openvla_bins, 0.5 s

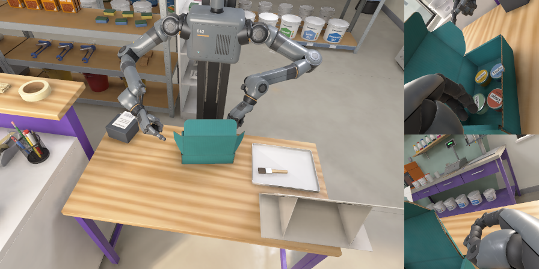R -168 -23 1092, 86 36 35, -6 77 -64, 0, tips 35 77 94, 30 110 121, 6 41 65, -13 38 60. L 159 -38 1173, 1 77 64, 81 -38 44, 47, tips 17 -15 124, 26 -78 125, 6 -79 125, -13 -40 66. Base. Camera 1752, 3 -68 -73

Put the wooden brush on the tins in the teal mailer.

128 128 128 128 128 128 0 128 128 128 128 128 128 128 128 128 128 128 128 179 135 126 135 84 91 121 128 126 128 128 128 128 128 129 128 128 128 129 128 128 128
